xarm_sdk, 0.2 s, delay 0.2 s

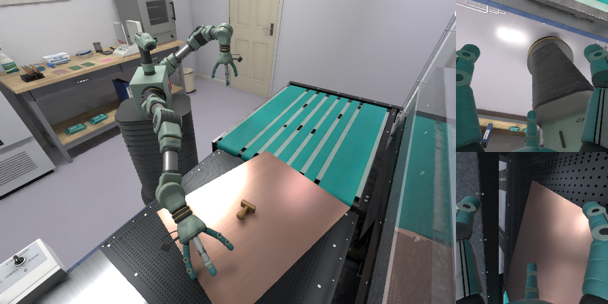R 273 -994 68, 44 -73 -52, -4 56 -83, 142, tips 0 -82 147, 66 45 147, -71 41 147. L 452 -14 235, 0 0 -100, 0 -100 0, 142, tips 0 82 147, 71 -41 147, -71 -41 147. Camera 291 -1271 717, 10 76 -64, 99 -14 -1
right.set_servo_cartesian([272.7, -993.8, 68.4, -121.9, 12.8, -156.6])
right.set_gripper_position(850)
right.move_thumb(0.0, -81.9, 146.8)
right.move_index(65.6, 44.7, 147.4)
right.move_middle(-71.0, 41.2, 146.6)
left.set_servo_cartesian([452.3, -14.0, 235.5, -179.9, 0.1, 0.1])
left.set_gripper_position(850)
left.move_thumb(0.0, 82.0, 146.6)
left.move_index(71.1, -41.0, 146.5)
left.move_middle(-71.1, -41.0, 146.5)

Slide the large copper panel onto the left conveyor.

right.set_servo_cartesian([283.7, -1007.7, 57.2, -120.3, 12.9, -155.7])
right.set_gripper_position(847)
right.move_thumb(0.0, -82.0, 146.7)
right.move_index(70.3, 41.1, 146.7)
right.move_middle(-71.1, 41.4, 146.5)
left.set_servo_cartesian([452.5, -14.0, 235.3, -179.9, 0.1, 0.1])
